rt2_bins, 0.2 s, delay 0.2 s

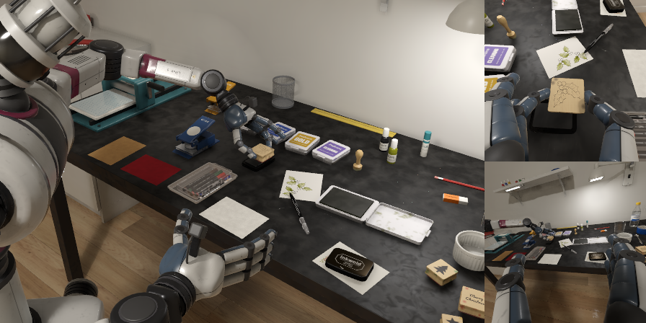R 560 -231 273, 50 86 -7, 86 -51 -10, 126, tips 0 -75 145, 23 74 147, 0 74 147, -23 74 147. L 705 383 68, 53 -51 -68, -74 -67 -7, 49, tips 0 37 145, 23 -78 145, 0 -30 147, -23 -81 144. Camera 522 -868 795, 9 85 -52, 99 -10 0

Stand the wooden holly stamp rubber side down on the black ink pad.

0 128 128 128 128 128 128 0 128 128 128 128 128 128 128 128 128 128 128 128 127 134 119 128 127 129 186 128 128 128 128 128 128 128 128 128 128 128 128
